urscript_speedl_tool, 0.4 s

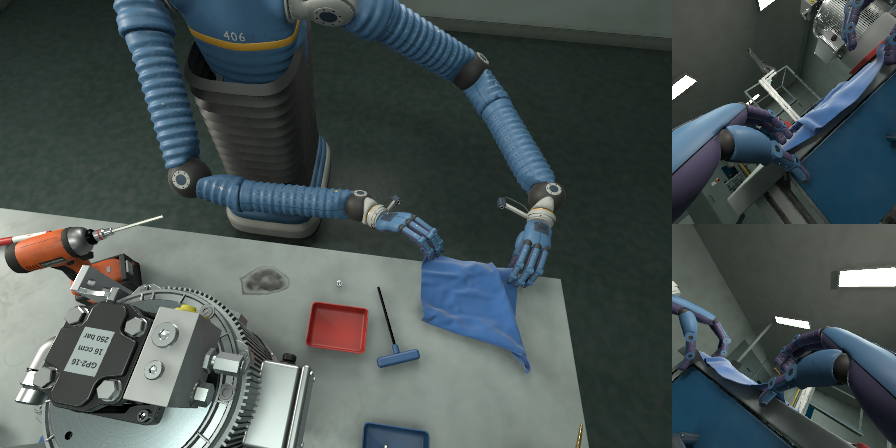R 245 814 352, 67 27 -69, 19 -96 -20, 47, tips 15 10 144, 23 72 142, 6 72 142, -10 73 137. L 449 851 305, -34 63 -70, 28 77 57, 52, tips 15 -9 144, 23 -76 143, 6 -76 143, -11 -75 137. Camera 837, 1 88 47, 100 -1 0

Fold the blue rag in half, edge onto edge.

speedl(in_tool([0.000, 0.000, 0.000, 0.00, 0.00, 0.00]), a=5) # right
rq_move(153) # right
set_thumb([0.000, 0.000, 0.000]) # right
set_index([0.000, 0.000, 0.000]) # right
set_middle([0.000, 0.000, 0.000]) # right
set_ring([0.000, 0.000, 0.000]) # right
speedl(in_tool([0.002, 0.016, -0.017, 0.00, 0.00, 0.00]), a=5) # left
rq_move(174) # left
set_thumb([0.000, 0.000, 0.000]) # left
set_index([0.000, 0.003, -0.002]) # left
set_middle([0.000, 0.006, 0.001]) # left
set_ring([0.000, 0.000, 0.000]) # left
